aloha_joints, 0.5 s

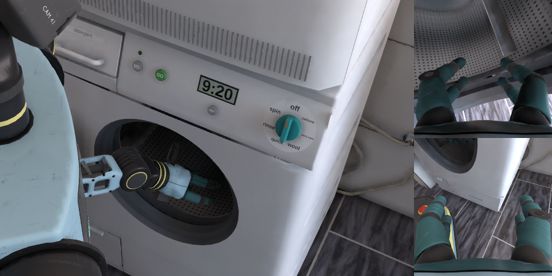R joints -10 21 -17 92 80 -54 7, 379 -65 428, 23 83 -51, 95 -30 -5, 112, tips 19 -66 131, 19 66 131, -19 66 131, -19 -66 131. L joints -32 -7 10 109 -1 -27 112, 399 303 415, 75 16 -65, 43 -85 29, 53, tips 19 35 131, 19 -35 131, -19 -35 131, -19 35 131. Torso joints 412. Camera 100 -496 1420, 25 66 -71, 95 -30 6
[-0.550, -0.125, 0.177, 1.905, -0.009, -0.474, 1.956, 0.47, 0.019, 0.035, 0.131, 0.019, -0.035, 0.131, -0.019, -0.035, 0.131, -0.019, 0.035, 0.131, -0.180, 0.368, -0.304, 1.603, 1.389, -0.950, 0.129, 1.00, 0.019, -0.066, 0.131, 0.019, 0.066, 0.131, -0.019, 0.066, 0.131, -0.019, -0.066, 0.131, 0.412]

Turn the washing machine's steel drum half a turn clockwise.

[-0.319, -0.143, 0.292, 1.705, 0.183, -0.505, 2.122, 0.48, 0.019, 0.035, 0.131, 0.019, -0.035, 0.131, -0.019, -0.035, 0.131, -0.019, 0.035, 0.131, -0.180, 0.368, -0.304, 1.603, 1.390, -0.951, 0.128, 1.00, 0.019, -0.066, 0.131, 0.019, 0.066, 0.131, -0.019, 0.066, 0.131, -0.019, -0.066, 0.131, 0.412]
